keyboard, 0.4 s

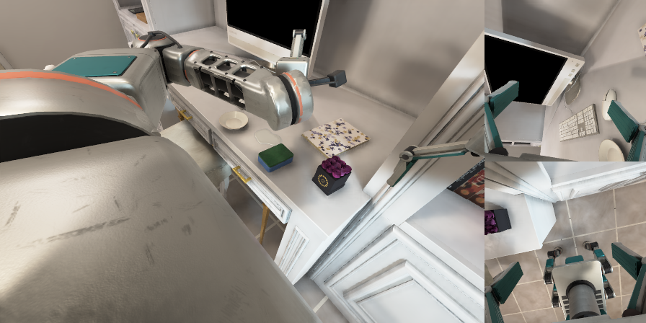R 301 283 147, 0 100 0, 59 0 -81, 144. L 144 245 543, 29 23 93, 3 97 -25, 144. Camera 489, 0 74 67, 100 0 0

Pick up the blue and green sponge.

L> d16 r2 s28 k13 e2
